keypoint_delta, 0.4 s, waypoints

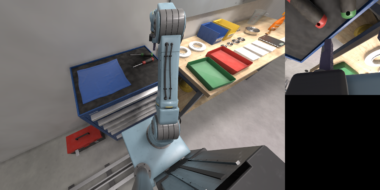R 90 420 707, 0 100 0, 9 0 100, 72. Base. Camera 1479, 0 84 55, 100 0 0

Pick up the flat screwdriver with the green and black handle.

R452545519503500522497500480 B500500500
